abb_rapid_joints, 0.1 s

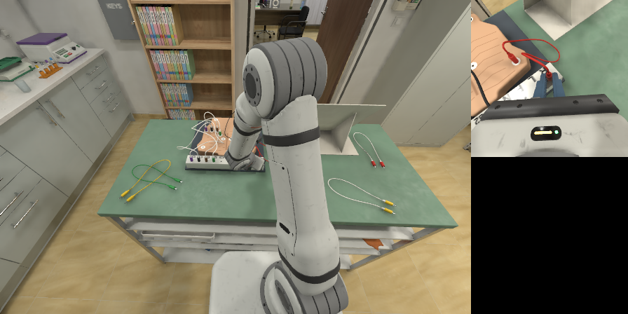R joints -22 28 132 -100 38 152, 539 50 74, 57 -42 -71, -59 -80 0, 11. Torso joints 541. Base. Head 0 48. Camera 1 150 690, 67 0 -74, 0 -100 0
MoveAbsJ [-22.2,27.9,132.3,-100.0,37.8,151.9], vmax, fine, tool0;
g_MoveTo 11.4;
Set_torso [540.7];
Set_base [0.0,0.0,0.0];
Set_head [-0.1,48.0];

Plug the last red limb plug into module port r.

MoveAbsJ [-21.9,29.1,132.1,-101.2,37.8,153.1], vmax, fine, tool0;
g_MoveTo 0.4;
Set_base [0.2,0.0,0.0];
